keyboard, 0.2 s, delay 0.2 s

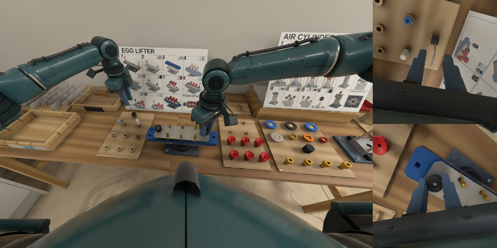R 71 354 278, 0 100 0, -77 0 -64, 23. L -262 349 449, 0 100 0, 7 0 100, 29. Base. Head 0 49. Camera 456, 0 75 66, 100 0 0

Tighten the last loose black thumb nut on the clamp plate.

R> e23 x10
